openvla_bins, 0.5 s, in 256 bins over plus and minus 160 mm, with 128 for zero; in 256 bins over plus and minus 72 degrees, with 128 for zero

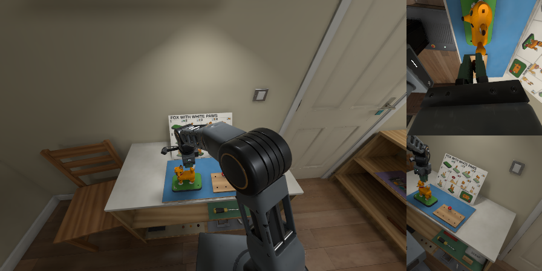R -71 137 671, 0 75 66, -22 -65 73, 9. Base. Camera 761, 0 -75 -66

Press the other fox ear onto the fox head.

73 126 137 127 137 136 0 128 128 128
